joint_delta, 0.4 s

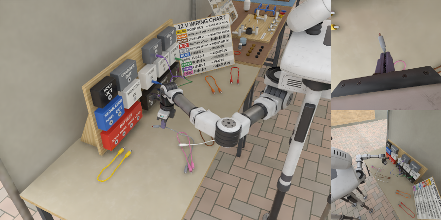R joints -77 92 89 109 94 83 140, 719 187 82, 17 3 -98, 13 -99 0, 3. Torso joints 652. Base. Camera 145 1166 1051, 39 -69 -61, -88 -46 -4

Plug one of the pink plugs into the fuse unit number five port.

R518504488520480500590497 B500500500
